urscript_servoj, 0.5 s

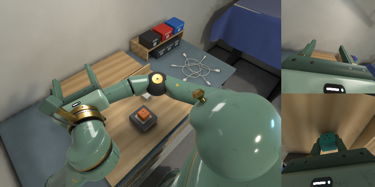R joints 108 -13 -106 49 -118 109 -77, 571 51 45, 5 -20 -98, 97 23 0, 43. L joints 83 17 -24 134 68 -115 87, 512 88 438, 90 -45 0, -43 -87 22, 77. Torso joints 233. Base. Camera 207 201 737, 37 -48 -80, -78 -62 1
servoj([1.8830, -0.2353, -1.8508, 0.8538, -2.0531, 1.8946, -1.3448]) # right
rq_move(155) # right
servoj([1.4514, 0.3007, -0.4237, 2.3409, 1.1844, -2.0139, 1.5187]) # left
rq_move(77) # left
set_torso([0.233])
set_base([0.000, 0.000, 0.0000])

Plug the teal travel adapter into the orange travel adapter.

servoj([1.9219, -0.0457, -1.6999, 1.1007, -2.0175, 1.8328, -1.2070]) # right
rq_move(178) # right
servoj([1.4624, 0.2990, -0.4236, 2.3378, 1.1918, -2.0215, 1.5246]) # left
set_torso([0.230])
